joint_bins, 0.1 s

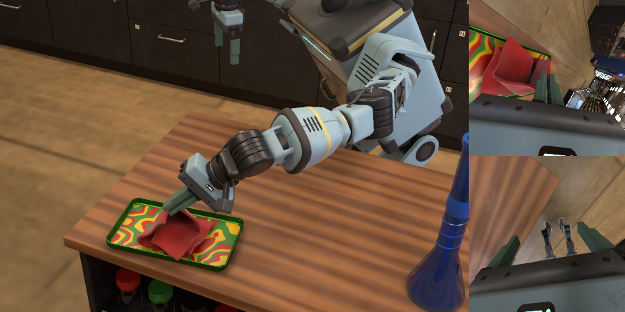R joints 152 7 -88 80 -61 100 -104, 460 19 205, 0 0 -100, 0 -100 0, 110. L joints -39 131 63 44 -43 50 48, 751 495 117, 70 -29 -66, 60 -27 75, 4. Torso joints 342. Camera 965 1403 891, -29 -76 -57, -94 35 1

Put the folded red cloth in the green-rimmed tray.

128 128 128 128 128 128 128 255 122 123 134 128 135 129 115 14 128
